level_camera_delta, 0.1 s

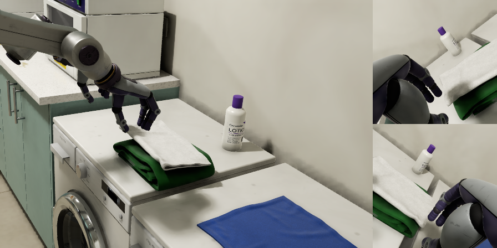R -91 473 1075, 10 99 6, 83 -11 55, 29, tips 16 29 136, 25 74 138, 5 74 138, -14 74 133. L -215 476 1267, 16 98 12, -81 20 -55, 29, tips 17 -29 137, 25 -74 138, 5 -74 138, -14 -74 133. Camera 684, 4 39 92, 100 -9 0

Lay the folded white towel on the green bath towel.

done
